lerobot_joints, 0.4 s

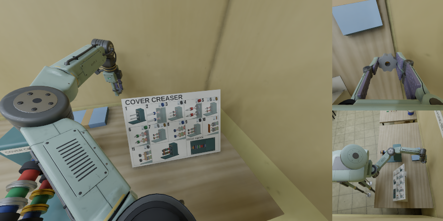R joints -47 116 96 63 -109 -85 85, 884 152 166, 24 4 -97, 95 -21 23, 42. Torso joints 618. Base. Head -12 40. Camera 239 -17 508, 75 -15 -64, -20 -98 0
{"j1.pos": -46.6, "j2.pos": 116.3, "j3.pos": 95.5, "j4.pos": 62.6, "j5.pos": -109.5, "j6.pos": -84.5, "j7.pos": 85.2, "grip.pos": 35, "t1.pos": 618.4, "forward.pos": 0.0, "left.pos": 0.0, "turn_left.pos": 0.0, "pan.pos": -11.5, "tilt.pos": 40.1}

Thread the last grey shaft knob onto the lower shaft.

{"j1.pos": -49.4, "j2.pos": 118.8, "j3.pos": 77.7, "j4.pos": 67.7, "j5.pos": -98.3, "j6.pos": -91.7, "j7.pos": 73.9, "grip.pos": 25, "t1.pos": 615.6, "forward.pos": -0.1, "left.pos": 0.0, "turn_left.pos": 0.0, "pan.pos": -11.5, "tilt.pos": 40.1}
